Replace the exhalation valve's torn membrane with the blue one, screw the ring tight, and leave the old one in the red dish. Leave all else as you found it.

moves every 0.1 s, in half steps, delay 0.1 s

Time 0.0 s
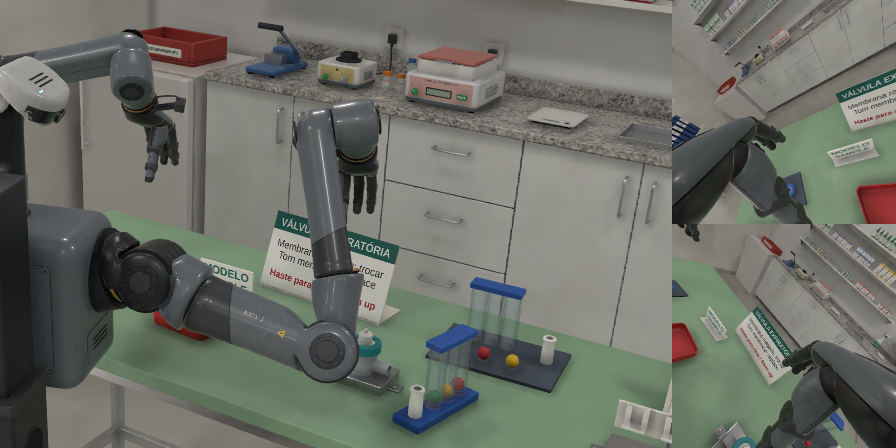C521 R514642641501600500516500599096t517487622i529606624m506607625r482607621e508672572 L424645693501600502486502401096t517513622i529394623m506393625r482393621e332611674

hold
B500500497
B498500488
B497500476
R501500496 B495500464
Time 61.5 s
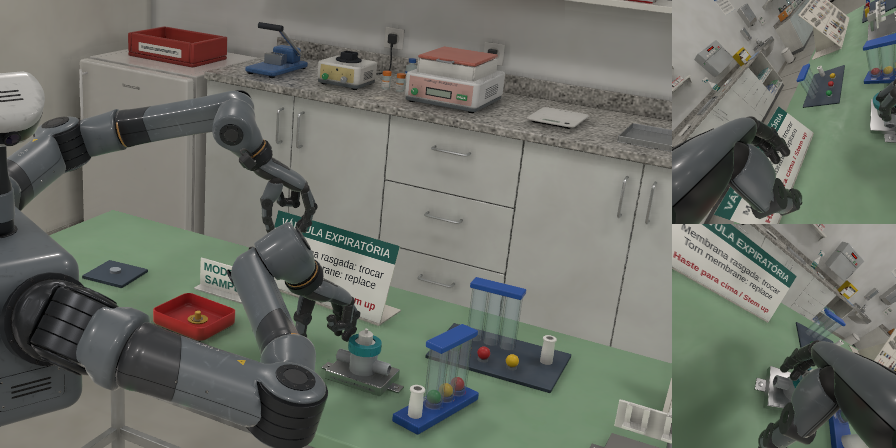C521 R509694631500600499577501564079t516498624i528594625m506594624r487540567e495666525 L486666683502600500406502465046t516484623i526422625m506422624r487460567e379635694

R572500494502492501500e501486488 L502500497
R576500470502494501500e498482467
R562504477m500499500 L501498496
R536508500m500497500
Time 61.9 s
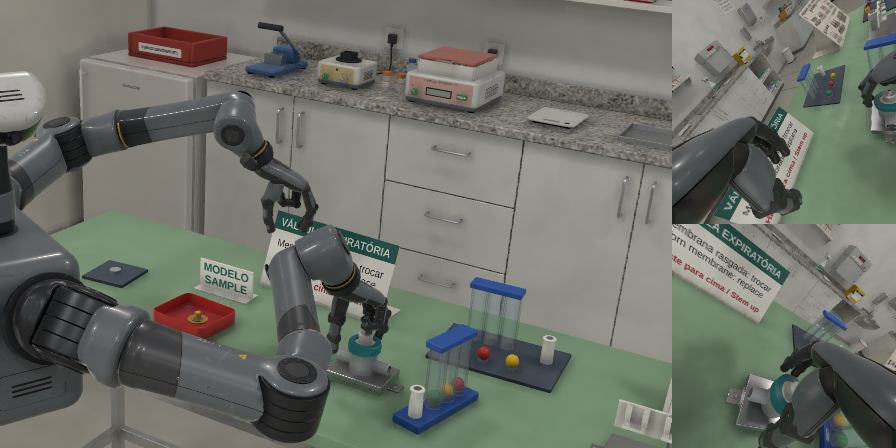C521 R525695629500600499574501568081t516498624i528595625m506597624r487540567e495664523 L486666682502600500406502465046t516484623i526422625m506422624r487460567e380635694

R515506510
R503502507
hold
hold
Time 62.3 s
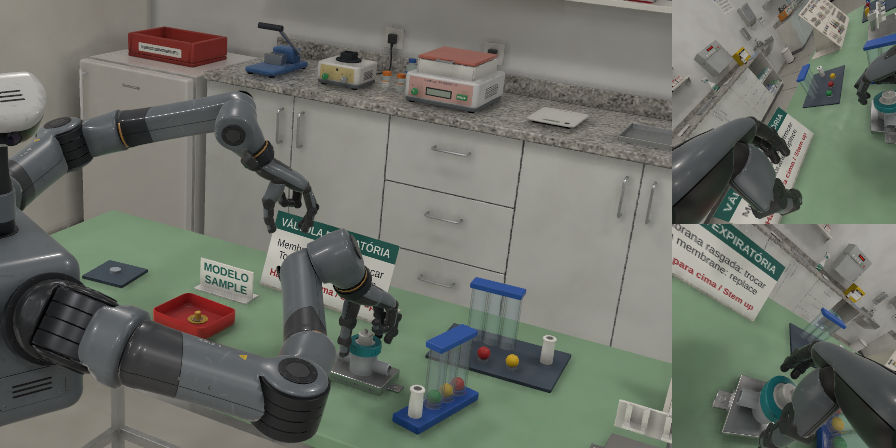C521 R526696630500600499574501567081t516498624i528595625m506596624r487540567e495664524 L486666682502600500406502465046t516484623i526422625m506422624r487460567e380635693

hold
hold
Rt500504500i500495500m500495500
hold
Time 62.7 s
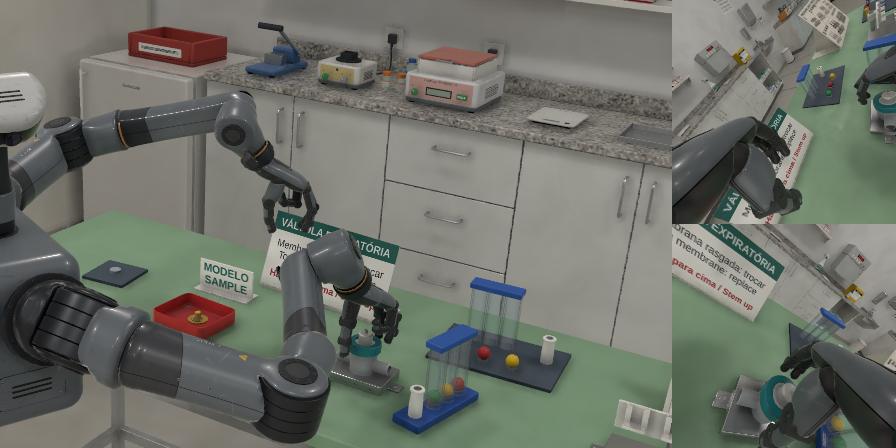C521 R526696630500600500574500567079t517499624i528594625m506595624r487540567e495664524 L486666682502600500406502465046t516484623i526422625m506422624r487460567e380635693

Rt500504500m500495500
Rt500504500i500496500m500495500
Rt500504500i500495500m500495500
Rt500504500m500495500
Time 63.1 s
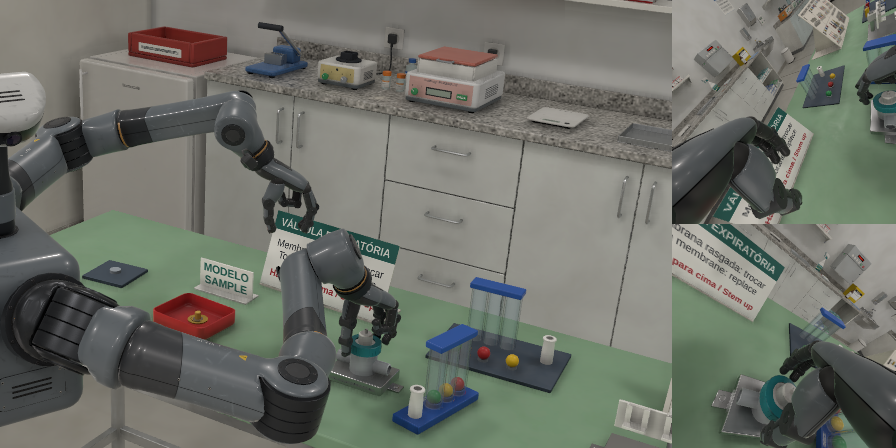C521 R526696630500600500574500567067t517504624i527588625m506588624r487540567e495664524 L486666682502600500406502465046t516484623i526422625m506422624r487460567e380635693

R500500500t500504500i500495500m500495500
Rt500504500i500495500m500495500
Rt500504500i500495500m500495500
Rt500504500i500495500m500495500
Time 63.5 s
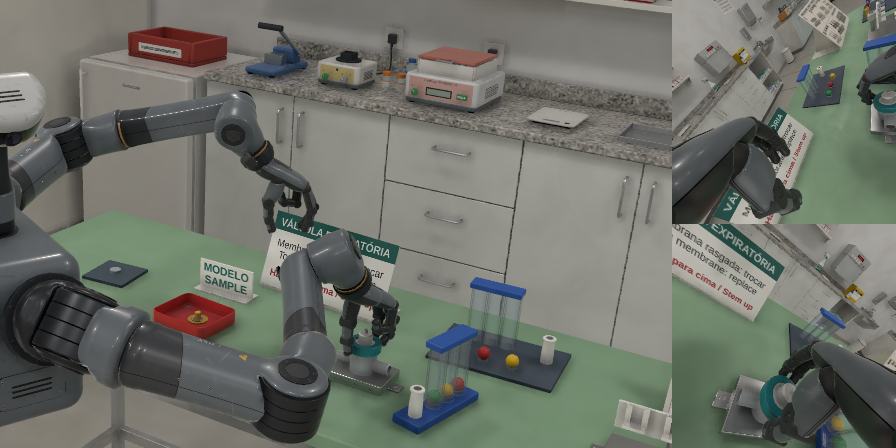C521 R526696630500600500574500567057t517509624i527582625m506582624r487540567e495664524 L486666682502600500406502465046t516484623i526422625m506422624r487460567e380635693

Rt500504500i500495500m500500501
Rt500504500i500500499m500501500
Rt500500499i500499500m500499500
Rt501516498i499492499m500491498r500500498
Rt502532494i499482498m500483496r500500497
Rt504543488i498477495m500478493
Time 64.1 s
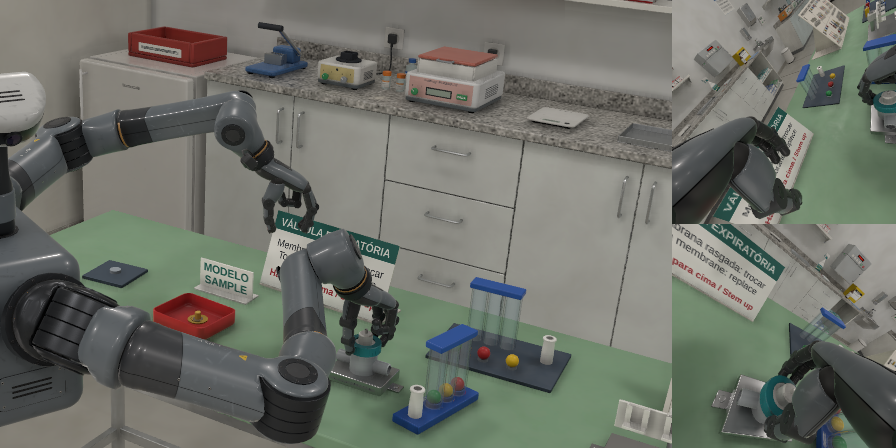C521 R526696630500600500574500567050t517513623i526579625m506580625r487540565e495665524 L486666682502600500406502465046t516484623i526422625m506422624r487460567e380635693

R498500499501508498500r500500497
R500500500501522498500t504544486i498475494m500476493r500500497
R500500500498534499500
R501500498498538499500t507543486r500500497
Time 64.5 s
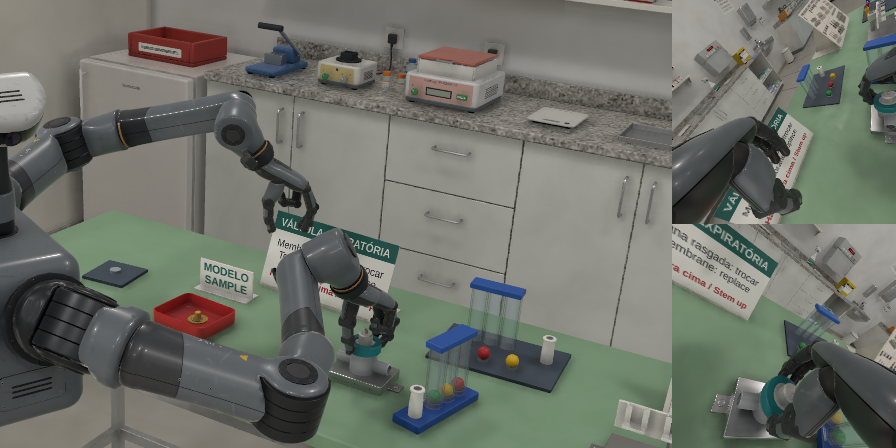C521 R526696630500600499583500556049t513514623i526578624m506580625r487540562e495666527 L486666682502600500406502465046t516484623i526422625m506422624r487460567e380635693

R502502497500538500500 L500500500
R501502496500538500500
R501502496500538500500t511543486r500501497
R501502496500538500500
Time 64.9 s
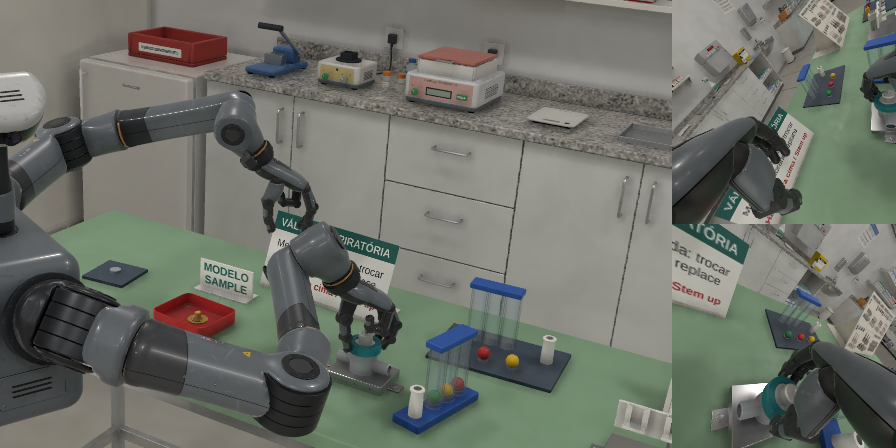C521 R526696631500600500595500532048t510514623i526578624m506580625r487540559e496667532 L486666683502600500406502465046t516484623i526422625m506422624r487460567e380635694

R500502493498532499500t514543486m500475492
R501502491
Rt517543486r500502499 L501498496
hold
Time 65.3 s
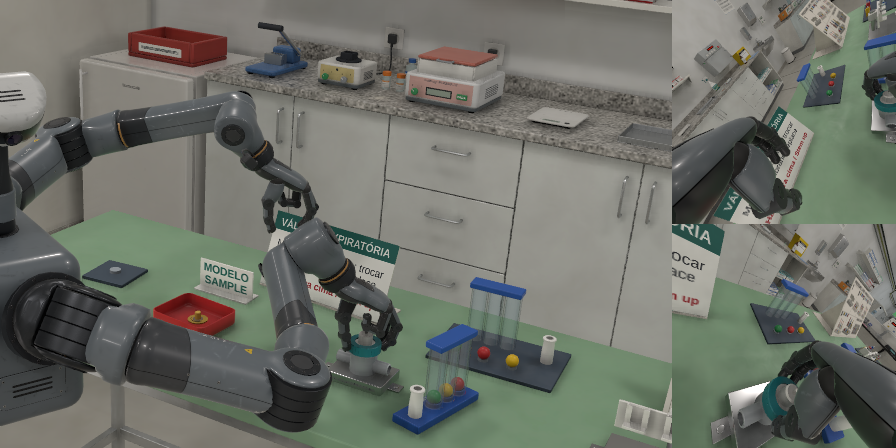C521 R526696631501600500598499521048t509515623i526578624m506580625r487542557e496668535 L486666683502600499406502465046t516484623i526422625m506422624r487460567e380635693

R501502491499508502500t518543486
hold
Rt518544486
R500500493t509523496i499488498m500487497 L498498499
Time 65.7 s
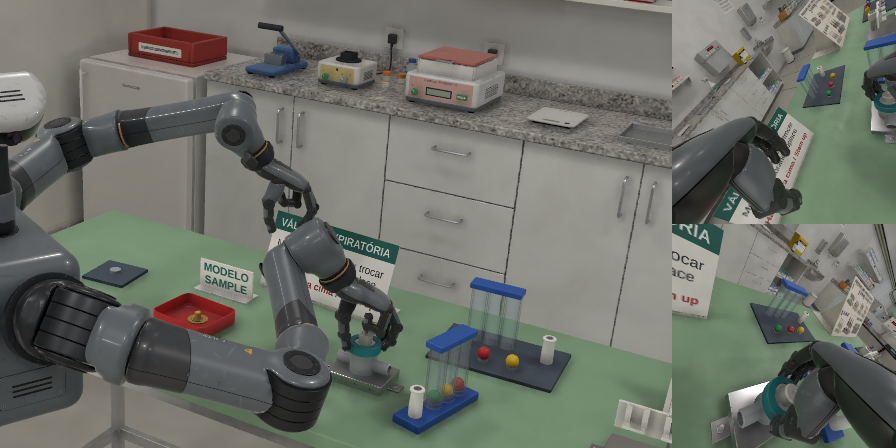C521 R526696631501600500598500521048t512514623i526578624m506580625r486543556e496668535 L486666683502600500406502465046t516484623i526422625m506422624r487460567e380635693

Rt499500500i500499500m500499500
Rt498499500i500501500m500501500
Rt499499500i500501500m500502500
Rt499499500i500501500m500502500
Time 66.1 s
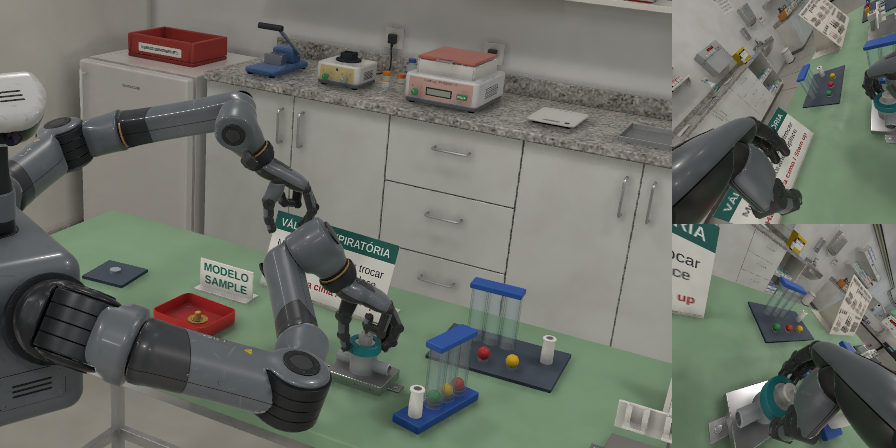C521 R526696630500600499598500518053t510512623i527581625m506582625r486543556e496668535 L487666682502600500406502465046t516484623i526422625m506422624r487460567e380635693

Rt500498499i500501500m500503500
R499490502500500500500t503492500i501507500m500508500r500498504 L497500501
R499474502t505489500i501514500m500512500r500497506
R498450499t505486501i502518500m500516500r500498507e506472502
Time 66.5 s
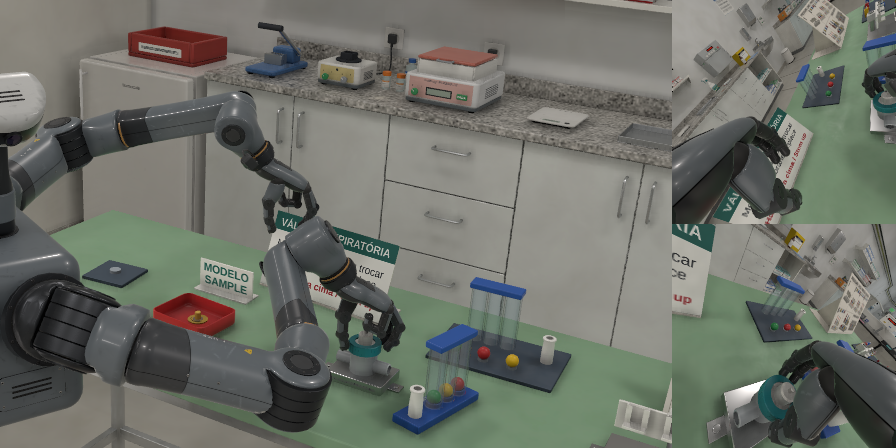C521 R526694630500600499598500518067t512505623i527588625m506589625r487541560e496667536 L486666682502600500406502465046t516484623i526422625m506422624r487460567e380635694

R498428496i501511500r500499506
R495414489t502495500i500502500m500505499r500500504
R494408481t502499500m500499499r500500503
R492414463e505462479 L500500500
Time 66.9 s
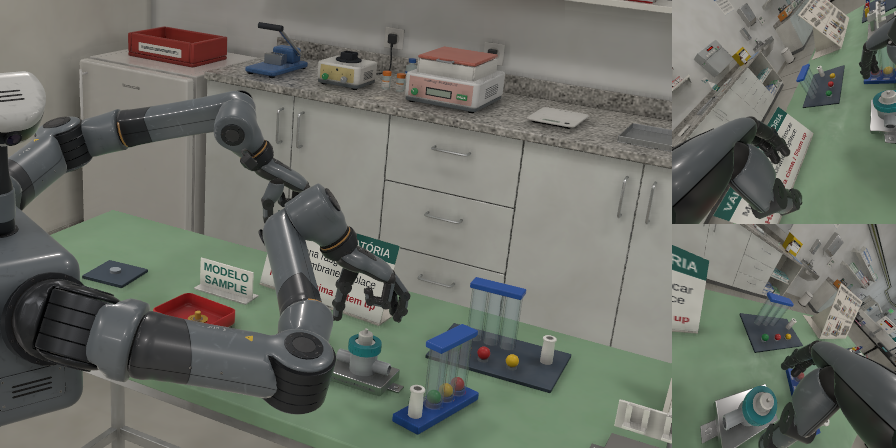C521 R525676628501600499598500518086t516496624i528598625m506599624r487540566e497659536 L486666683502600500406502465046t516484623i526422625m506422624r487460567e379635694

R487428441e502450448 L501500498
R484448421e495442419
R482466410e485448405
R483484408e476466404
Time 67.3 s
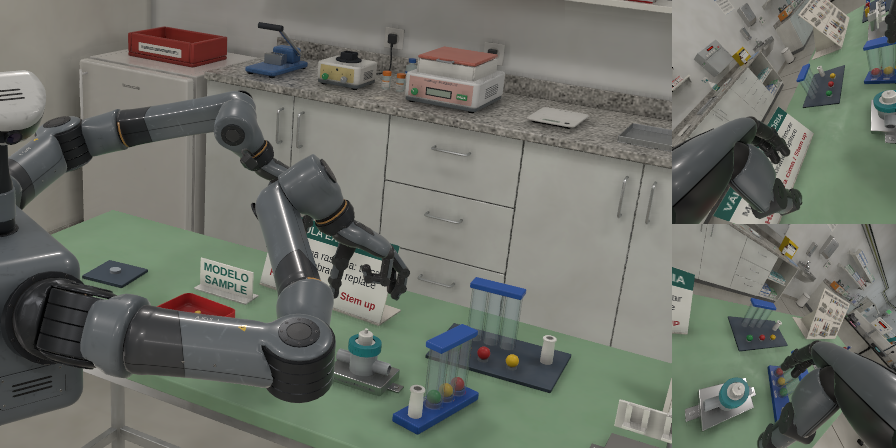C521 R522664612501600500598499518085t517496624i528597625m506598624r487540566e496648520 L486666682502600500406502465046t516484623i526422625m506422624r487460567e380634694

R484494414
R486502428
R490502447
R494502469
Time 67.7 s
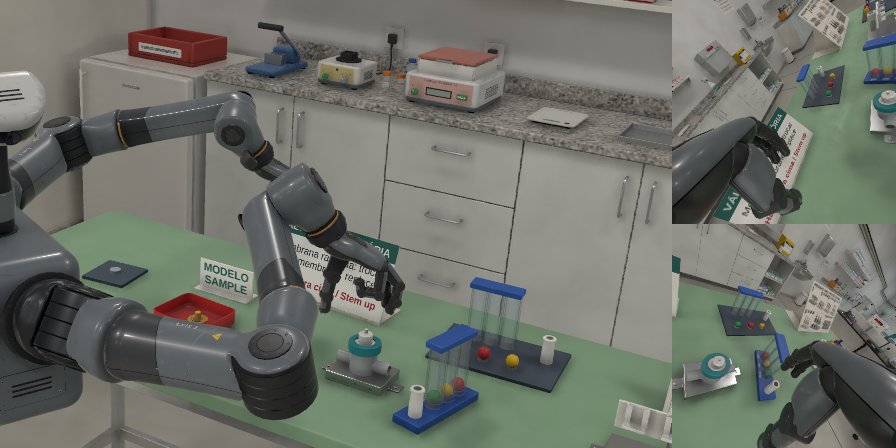C521 R519663596501600500598499518085t517496624i528597625m506598624r487540566e489644503 L486666682502600500406502465046t516484623i526422625m506422624r487460567e380635694

R498502489
hold
hold
hold
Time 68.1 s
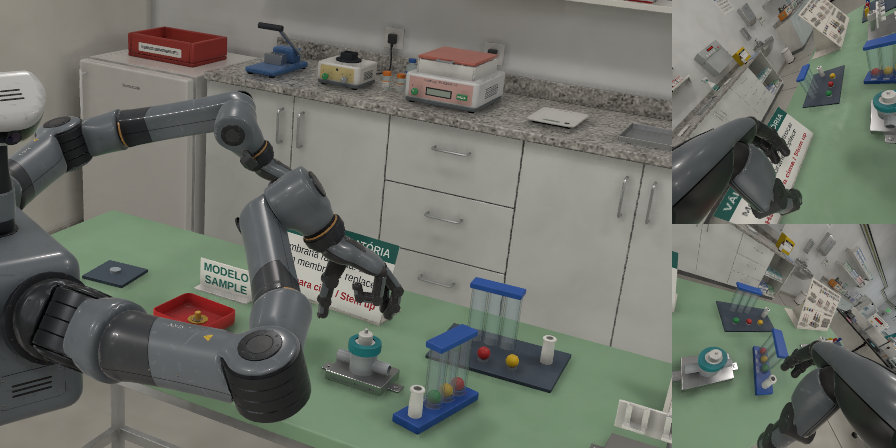C521 R519663594500600499598500518085t517496624i528597625m506598624r487540566e489643502 L486666682502600500406502465046t516484623i526422625m506422624r487460567e380634694

hold
hold
hold
hold
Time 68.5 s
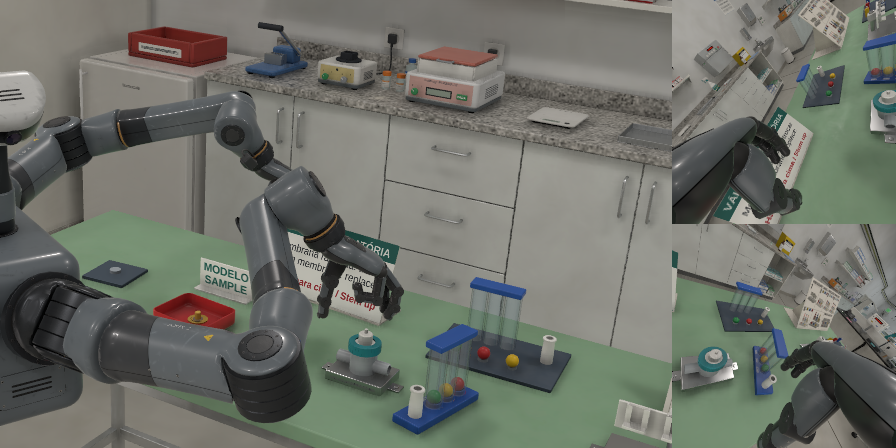C521 R519663594500600499598500518085t517496624i528597625m506598624r487540566e489643502 L486666682502600500406502465046t516484623i526422625m506422624r487460567e380634694

hold
hold
hold
hold
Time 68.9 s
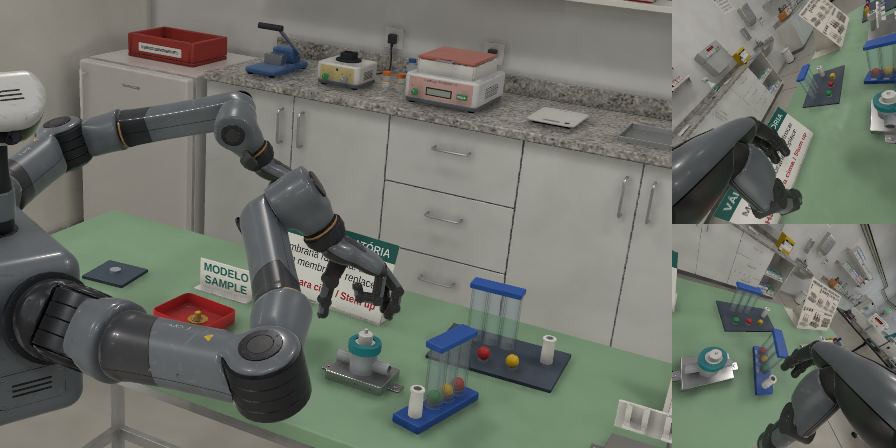C521 R519663594500600499598500518085t517496624i528597625m506598624r487540566e489643502 L486666682502600500406502465046t516484623i526422625m506422624r487460567e380634694

done
